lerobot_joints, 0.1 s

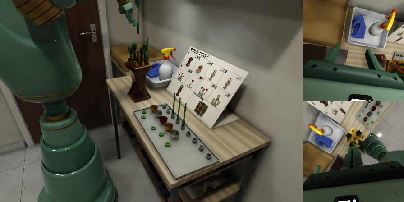R joints 124 7 -102 78 154 -117 152, 458 -23 1305, 9 -14 -99, -72 -69 4, 4. L joints 84 48 -75 94 101 -98 69, 566 262 1162, 38 -4 -93, -12 -99 0, 70. Torso joints 458. Base. Camera -7 -906 1393, 45 72 -53, 85 -52 1
{"right_j1.pos": 123.8, "right_j2.pos": 7.0, "right_j3.pos": -101.9, "right_j4.pos": 77.9, "right_j5.pos": 153.5, "right_j6.pos": -117.3, "right_j7.pos": 152.4, "right_grip.pos": 4, "left_j1.pos": 83.9, "left_j2.pos": 47.5, "left_j3.pos": -74.6, "left_j4.pos": 94.2, "left_j5.pos": 100.8, "left_j6.pos": -98.2, "left_j7.pos": 68.5, "left_grip.pos": 64, "t1.pos": 458.0, "forward.pos": 0.0, "left.pos": 0.0, "turn_left.pos": 0.0}

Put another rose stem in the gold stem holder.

{"right_j1.pos": 119.2, "right_j2.pos": 2.5, "right_j3.pos": -102.1, "right_j4.pos": 71.7, "right_j5.pos": 148.5, "right_j6.pos": -115.0, "right_j7.pos": 149.8, "right_grip.pos": 0, "left_j1.pos": 83.8, "left_j2.pos": 47.5, "left_j3.pos": -74.6, "left_j4.pos": 94.1, "left_j5.pos": 100.8, "left_j6.pos": -98.2, "left_j7.pos": 68.5, "left_grip.pos": 64, "t1.pos": 457.9, "forward.pos": 0.2, "left.pos": 0.0, "turn_left.pos": 0.0}
